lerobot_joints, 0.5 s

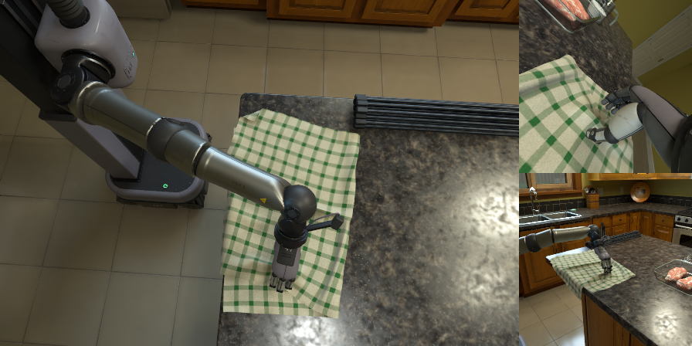R joints 110 30 24 17 -70 -83 80, 577 -520 955, 3 -3 -100, -17 -98 3, 49, tips 12 9 104, 18 70 105, 3 70 105, -11 70 102. Torso joints 661. Camera 519 -581 1767, -2 32 -95, 100 7 0
{"j1.pos": 109.6, "j2.pos": 30.3, "j3.pos": 23.8, "j4.pos": 17.0, "j5.pos": -69.9, "j6.pos": -82.7, "j7.pos": 79.7, "grip.pos": 61, "thumb_x.pos": 12.1, "thumb_y.pos": 8.6, "thumb_z.pos": 104.4, "index_x.pos": 17.6, "index_y.pos": 69.9, "index_z.pos": 105.5, "middle_x.pos": 3.4, "middle_y.pos": 70.1, "middle_z.pos": 105.3, "ring_x.pos": -10.8, "ring_y.pos": 69.8, "ring_z.pos": 102.5, "t1.pos": 660.6}

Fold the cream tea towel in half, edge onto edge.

{"j1.pos": 107.6, "j2.pos": 30.9, "j3.pos": 23.5, "j4.pos": 18.2, "j5.pos": -69.5, "j6.pos": -80.4, "j7.pos": 81.4, "grip.pos": 61, "thumb_x.pos": 12.3, "thumb_y.pos": 8.7, "thumb_z.pos": 104.4, "index_x.pos": 17.6, "index_y.pos": 69.8, "index_z.pos": 105.5, "middle_x.pos": 3.4, "middle_y.pos": 70.0, "middle_z.pos": 105.4, "ring_x.pos": -10.8, "ring_y.pos": 70.0, "ring_z.pos": 102.5, "t1.pos": 660.7}
